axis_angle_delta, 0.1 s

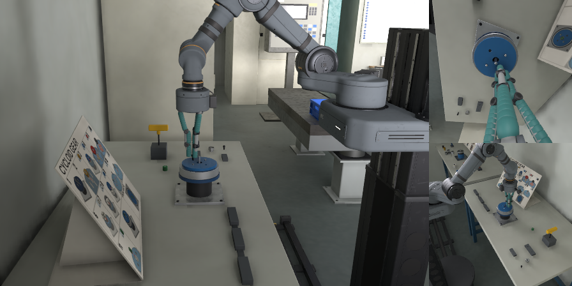R 539 -76 131, 0 0 -100, 50 86 0, 9. Base. Camera 559 1097 532, -7 -95 -30, -100 7 2

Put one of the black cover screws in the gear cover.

position: 0.0 0.0 -0.2; gripper: 0.6
